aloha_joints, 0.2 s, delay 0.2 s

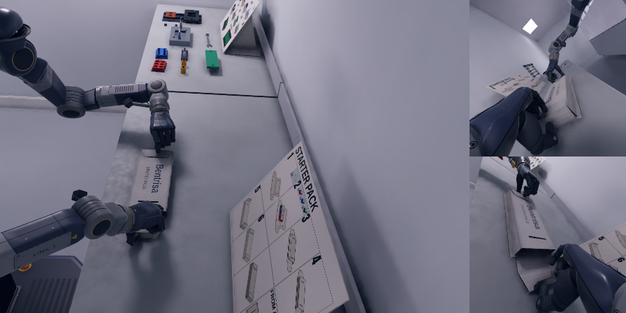R joints 66 75 -106 106 77 -33 -8, 470 -146 859, 12 13 -98, 66 73 18, 26, tips 17 19 107, 16 75 109, 6 44 74, -10 40 66, -21 39 60. L joints 58 39 -57 76 103 -87 -80, 474 160 874, 8 -56 -83, -12 82 -56, 11, tips 18 -28 106, 17 -66 108, 6 -43 74, -10 -41 66, -22 -39 60. Torso joints 542. Base. Camera 571 -806 1634, 12 78 -61, 99 -7 10
[1.007, 0.679, -1.001, 1.331, 1.794, -1.512, -1.400, 0.12, 0.018, -0.028, 0.106, 0.017, -0.066, 0.108, 0.006, -0.043, 0.074, -0.010, -0.041, 0.066, -0.022, -0.039, 0.060, 1.157, 1.314, -1.846, 1.854, 1.340, -0.568, -0.134, 0.27, 0.017, 0.019, 0.107, 0.016, 0.075, 0.109, 0.006, 0.044, 0.074, -0.010, 0.040, 0.066, -0.021, 0.039, 0.060, 0.542, 0.000, 0.000, 0.000]

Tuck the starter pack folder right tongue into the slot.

[1.004, 0.677, -1.005, 1.328, 1.786, -1.508, -1.403, 0.12, 0.018, -0.028, 0.106, 0.017, -0.066, 0.109, 0.006, -0.044, 0.073, -0.010, -0.041, 0.065, -0.021, -0.039, 0.060, 1.225, 1.285, -1.855, 1.821, 1.545, -0.528, -0.420, 0.22, 0.017, 0.021, 0.106, 0.016, 0.072, 0.108, 0.006, 0.043, 0.074, -0.010, 0.040, 0.066, -0.022, 0.039, 0.059, 0.542, 0.000, 0.000, 0.000]
